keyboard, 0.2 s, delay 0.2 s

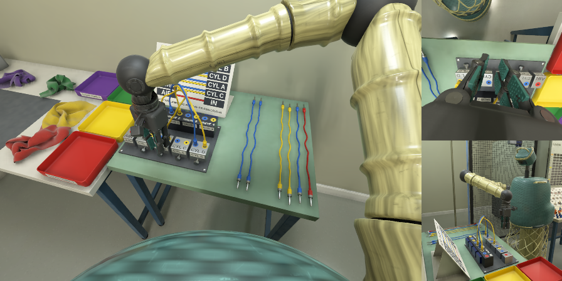R -163 463 391, 0 100 0, -88 0 48, 24. Camera 1450, 0 76 65, 100 0 0

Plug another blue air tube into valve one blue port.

> d32 s10 k5 q3 j2
